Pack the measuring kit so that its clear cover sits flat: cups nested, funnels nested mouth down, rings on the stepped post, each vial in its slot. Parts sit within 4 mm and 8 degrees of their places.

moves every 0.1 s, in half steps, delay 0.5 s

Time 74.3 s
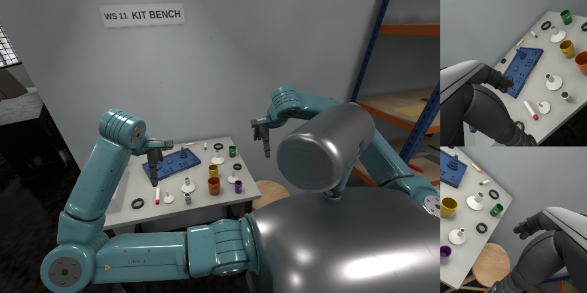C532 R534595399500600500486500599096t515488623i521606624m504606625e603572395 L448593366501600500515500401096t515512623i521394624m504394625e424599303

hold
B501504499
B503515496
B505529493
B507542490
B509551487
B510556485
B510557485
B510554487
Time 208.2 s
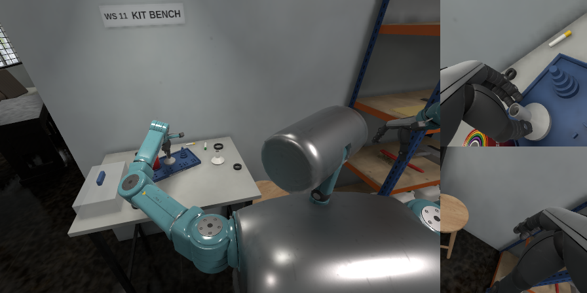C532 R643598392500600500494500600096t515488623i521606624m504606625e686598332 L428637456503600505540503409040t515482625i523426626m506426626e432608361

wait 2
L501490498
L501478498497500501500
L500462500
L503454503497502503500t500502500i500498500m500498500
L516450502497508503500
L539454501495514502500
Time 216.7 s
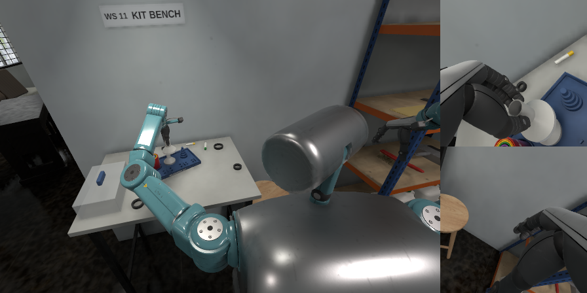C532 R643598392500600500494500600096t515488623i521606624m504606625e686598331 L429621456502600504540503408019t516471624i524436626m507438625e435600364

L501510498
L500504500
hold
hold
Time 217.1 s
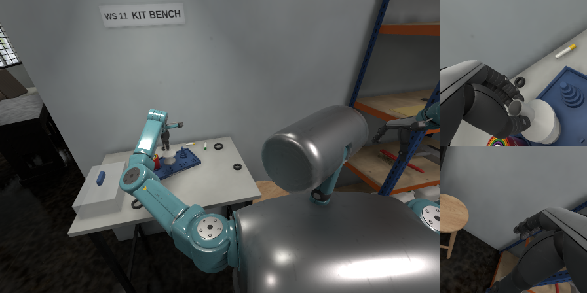C532 R643598392500600500494500600096t515488623i521606624m504606625e686598331 L429626456502600504540503409019t516471624i524436626m507438625e434603363

L498502499
L496504498499500502500
hold
L498502499
L498502499
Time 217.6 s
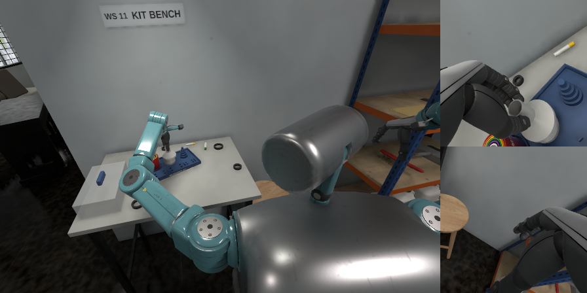C532 R643598392500600500494500600096t515488623i521606624m504606625e686598331 L429628456502600504540503409019t516471624i524436626m507438625e434604362

hold
hold
hold
hold
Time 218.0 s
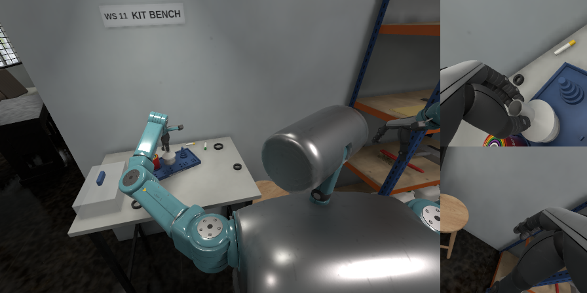C532 R643598392500600500494500600096t515488623i521606624m504606625e686598331 L428628455501600504540503409019t516471624i524436626m507438625e434604362

L499502502499500502500
L499506502
L502510501
L502514501
L500514500
L500512500
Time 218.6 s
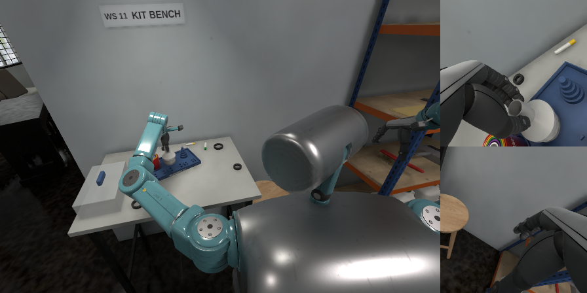C532 R643598392500600500494500600096t515488623i521606624m504606625e686598331 L428629455501600504540503409019t516471624i524436626m507438625e434604362

L498512499
L498512499
L500512500
L500514500
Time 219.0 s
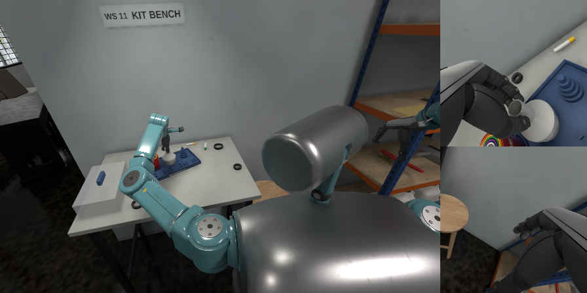C532 R643598392500600500494500600096t515488623i521606624m504606625e686598331 L428631456500600503540503409019t516471624i524436626m507438625e433605362

L500514500
L498512499
L498508499
L500504500
